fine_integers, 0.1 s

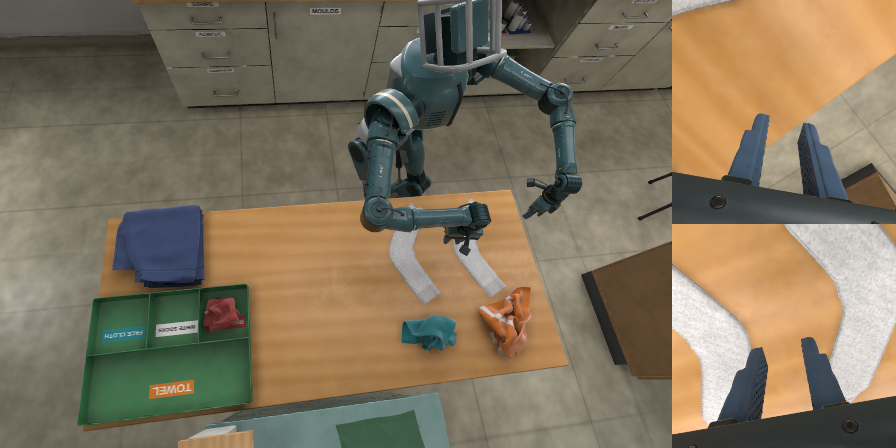R 448 -246 161, 0 0 -100, -70 -72 0, 30. L 575 81 124, 0 -8 -100, 1 100 -8, 26. Base. Camera 427 -905 1323, -23 32 -92, 68 73 8
44797,-24634,16103,29091,-11780,59,3008,57548,8149,12445,-154,-31364,1191,2625,0,0,0

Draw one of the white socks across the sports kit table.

44770,-24697,16122,29106,-11787,64,3008,57499,8117,12490,-159,-31368,1167,2625,540,1094,135
